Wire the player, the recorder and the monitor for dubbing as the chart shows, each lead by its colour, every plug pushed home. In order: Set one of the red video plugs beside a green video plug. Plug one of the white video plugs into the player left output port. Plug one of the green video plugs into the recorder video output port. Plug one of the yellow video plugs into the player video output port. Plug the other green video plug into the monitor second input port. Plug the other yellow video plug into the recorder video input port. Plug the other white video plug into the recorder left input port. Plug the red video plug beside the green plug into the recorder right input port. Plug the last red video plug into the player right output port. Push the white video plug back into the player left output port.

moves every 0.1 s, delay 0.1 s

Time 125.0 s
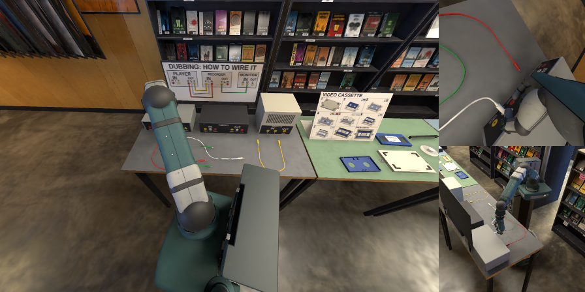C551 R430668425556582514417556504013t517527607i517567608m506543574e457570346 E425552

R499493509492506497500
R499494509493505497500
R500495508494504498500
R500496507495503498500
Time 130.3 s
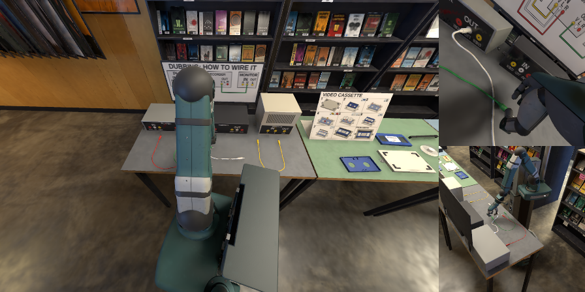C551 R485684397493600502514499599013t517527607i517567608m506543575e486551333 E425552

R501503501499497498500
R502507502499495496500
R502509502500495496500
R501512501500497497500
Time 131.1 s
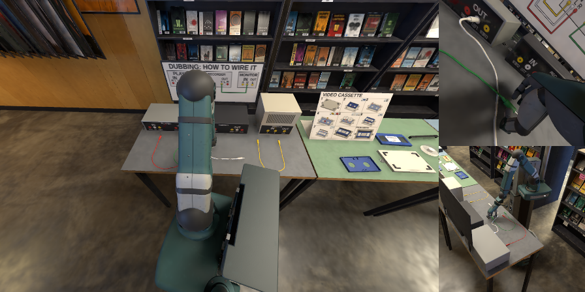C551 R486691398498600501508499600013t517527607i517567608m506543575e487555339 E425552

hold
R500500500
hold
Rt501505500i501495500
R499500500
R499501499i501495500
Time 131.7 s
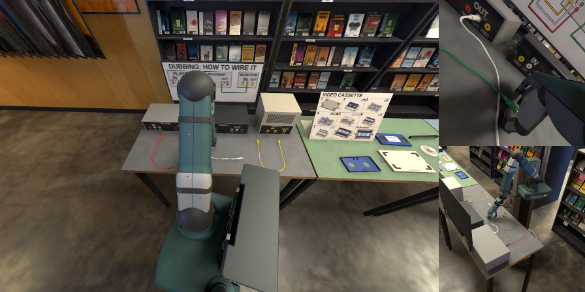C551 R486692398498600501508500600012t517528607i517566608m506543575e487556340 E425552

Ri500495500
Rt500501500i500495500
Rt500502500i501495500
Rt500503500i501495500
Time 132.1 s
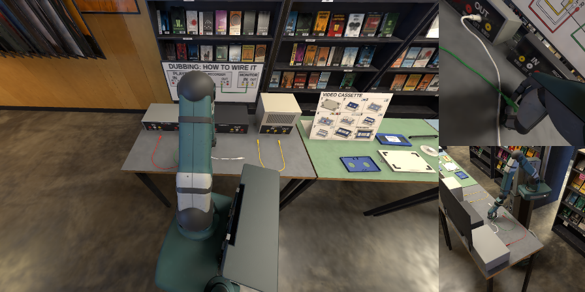C551 R485692398498600501508500600004t518532607i518560608m506543574e487556340 E425552

Rt500504500i501495500
Rt500500499i500499499m500500499
Rt500502497i500497497m500500497
hold
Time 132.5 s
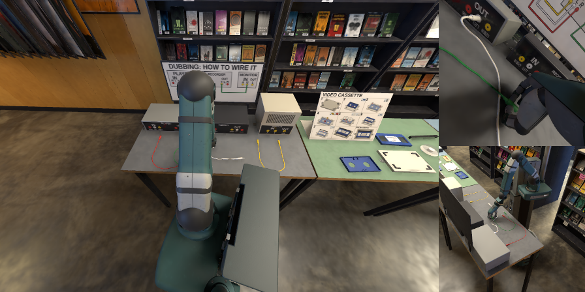C551 R485692398498600501508499600002t518533607i519557609m506543574e487556340 E425552

Rt500504498i500496498m500500497
Rm500500497
Rm500500497
Rt501503499m500500497
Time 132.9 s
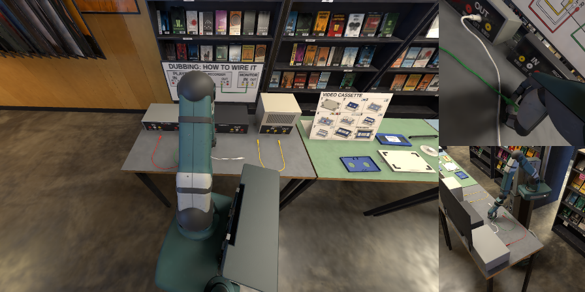C551 R485692398498600501508500600001t518534606i519556607m506543571e487556340 E425552

Ri501495498m500500497
R500495500t501504498m500500497
R500491500t500505498m500500497
R500488499i501495498m500500497
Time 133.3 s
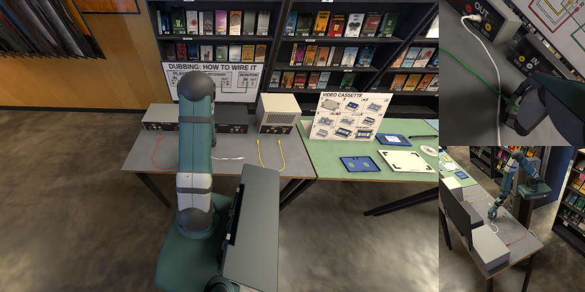C551 R485692398498600501508499600001t518534606i519556608m506543567e487556339 E425552

R501488499m500501498
R504490498498498498500
R508494496497496496500
R510496495496495495500
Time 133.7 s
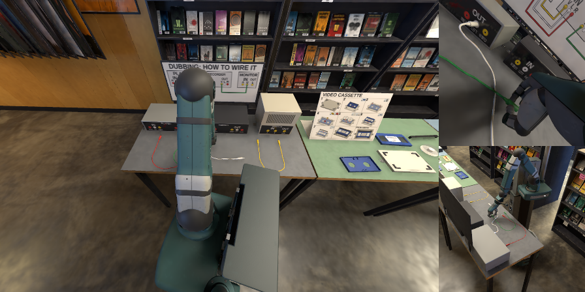C551 R486687397499600500507500600001t517534606i519556608m506544564e487553335 E425552

R511497495495494495500t501505498i501495497m500501499
R512497495495494494500
R513497495495493494500
R514498495495492494500
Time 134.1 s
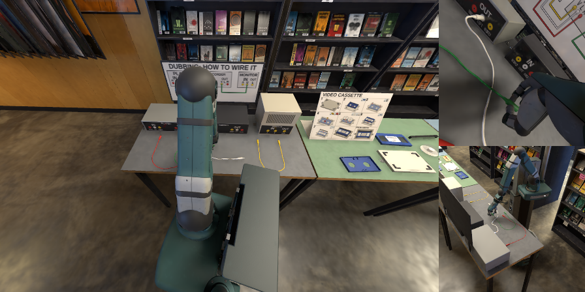C551 R491686395507600494499506600001t517534606i519556608m506545563e488551333 E425552

R515498495494492494500
R516498494494491494500
R516498494493490493500
R516498495493490494500
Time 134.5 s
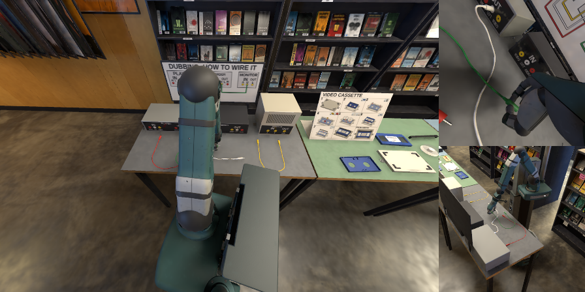C551 R496685393515598488490513599002t517534606i519556608m506545563e490550332 E425552

R516498497493489494500
R515499498492488494500
R515500498492488494500
R515499501492487495500
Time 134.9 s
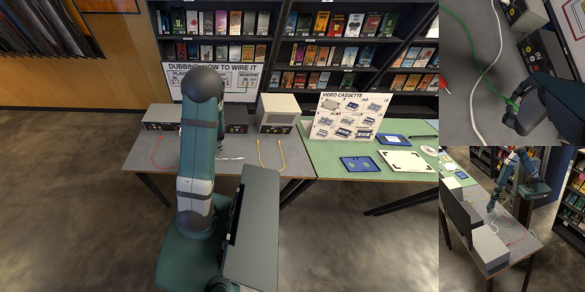C551 R503684391528594481475526593002t517534606i519556608m506545563e492550331 E425552

R514499503492486495500
R514499505492486495500
R513499506492486496500
R513498507492485496500
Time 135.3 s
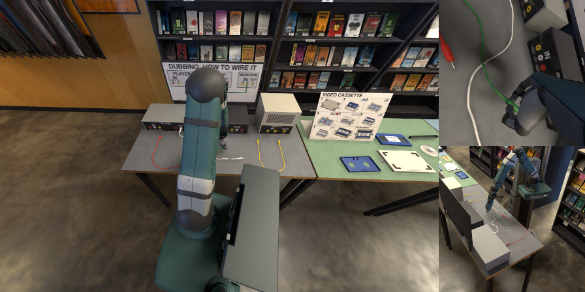C551 R509684392538590477460538583002t517534606i519556608m506545563e494552333 E425552

R512499508492485497500
R512499510492485497500
R512499510493485498500
R511499510493485498500
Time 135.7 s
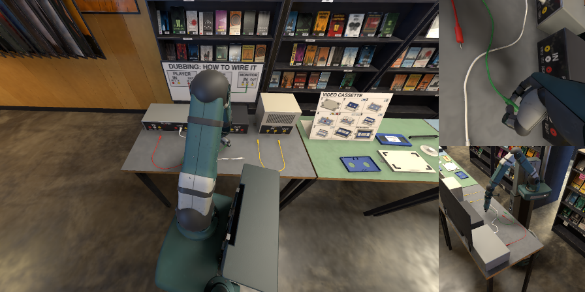C551 R514683394546586476448548570002t517534606i519556608m506545563e496554336 E425552

R510499510494486498500
R508500510494486499500
R507500511495486499500
R506500511496486499500
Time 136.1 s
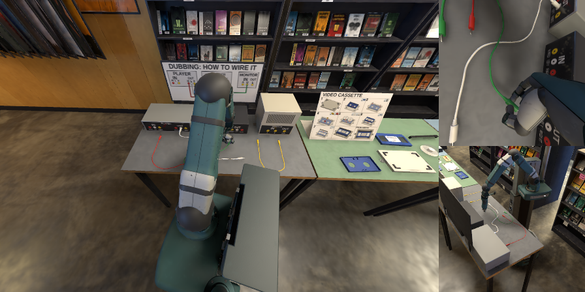C551 R519683399554582479434556551002t517534606i519556608m506545563e498558340 E425552

R505500511497487499500
R504500511497488499500
R503500512497488499500
R503501513497489500500
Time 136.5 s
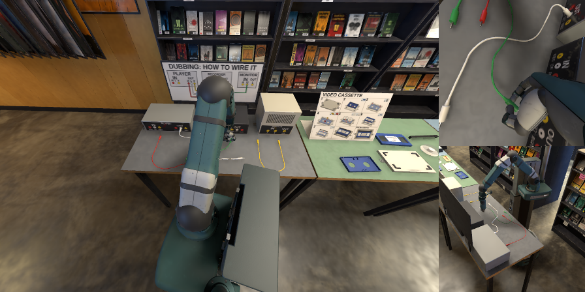C551 R521683403557580485428559537002t517534606i519556608m506545563e498561343 E425552

R503501514498490500500
R503501514498490500500
R503501514499491500500
R503501513499492500500t502505498
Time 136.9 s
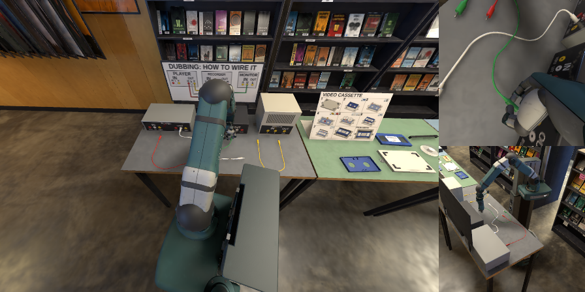C551 R522683410560580492423560521002t517534606i519556608m506545563e499565347 E425552

R502500513499492500500
R502501512499492500500
R501502512500493500500
R501502511500494500500
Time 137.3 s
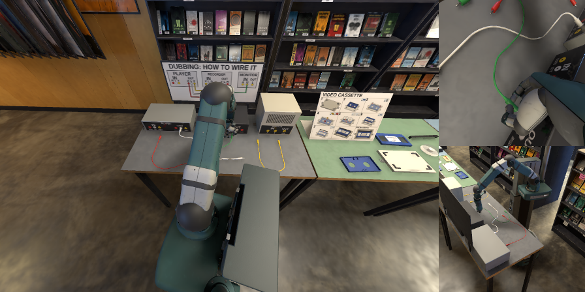C551 R523683415561579497421561511002t519534607i519556608m506545563e499569350 E425552

R500501510500495500500
hold
R500500502
hold
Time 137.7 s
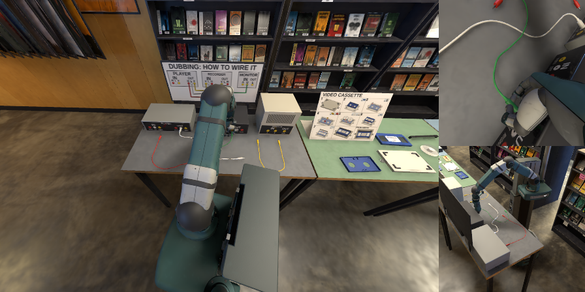C551 R524684419561579501421561506002t519534607i519556608m506545563e499572351 E425552

hold
R500500500500499500500
R500500500500497500500
R500500500500496500500
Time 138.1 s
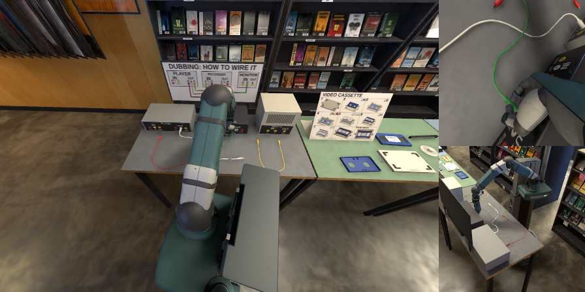C551 R524684419561579502421561505002t519534607i519556608m506545563e499572351 E425552

R500500501499495500500
R500500502499495500500
R500500503500494500500
R500500503500495500500
